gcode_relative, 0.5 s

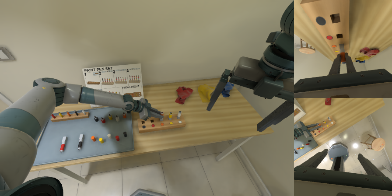R 394 -200 488, -1 0 -100, -34 -94 0, 128. L 616 17 107, 26 -72 -64, 94 33 1, 19. Base. Camera 134 14 808, 65 13 -75, 19 -98 0

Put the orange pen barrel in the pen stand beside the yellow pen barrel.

T2 G91 G1 X1.0 Y-0.6 Z-12.6 A0.0 B0.0 C0.0 S0.2
